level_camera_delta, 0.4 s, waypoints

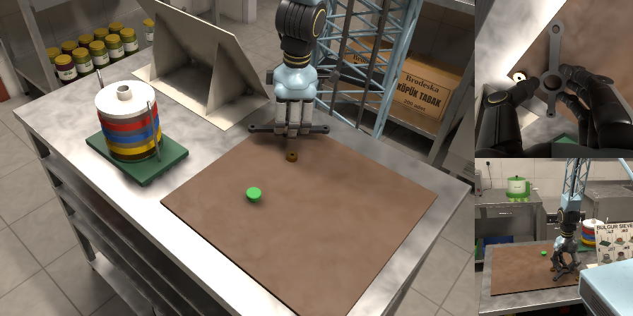R 127 657 804, 0 100 -1, -1 -1 -100, 51, tips 0 -40 176, 30 18 178, 0 34 178, -30 18 178. Base. Camera 718, 0 69 72, 100 1 0

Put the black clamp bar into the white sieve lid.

R438381434500524500486t500511498i500495498m500493499r500494498
